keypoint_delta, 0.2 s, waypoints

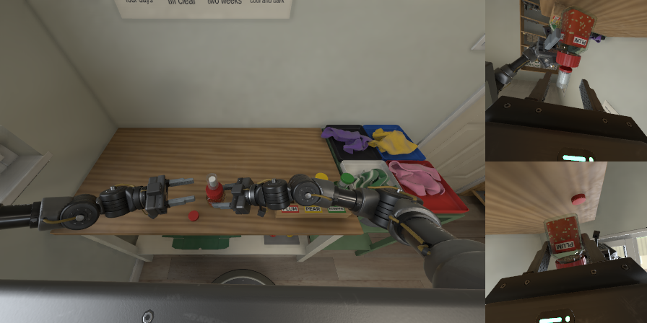R -82 561 287, -88 44 19, -21 0 -98, 58. L -164 491 274, 97 6 22, -22 0 98, 54. Base. Camera 680, 0 79 62, 100 0 0

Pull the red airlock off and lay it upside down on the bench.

R501500500496499488501498513 L537553506486405500488405500 B500500500
